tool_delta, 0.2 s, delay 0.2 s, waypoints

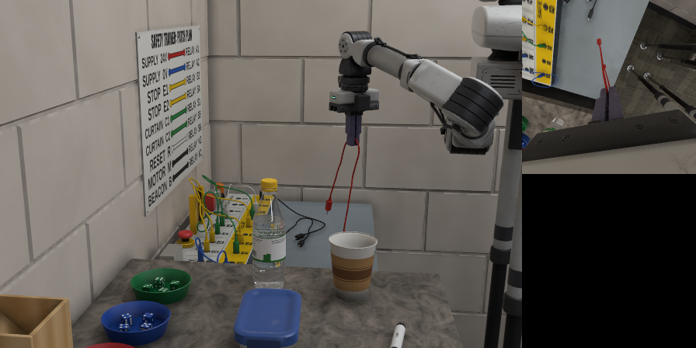R 220 309 1528, 0 100 0, 91 0 42, 3. Base. Camera 641, 0 25 97, 100 0 0

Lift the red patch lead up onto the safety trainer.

R496498500500500501497 B500500500
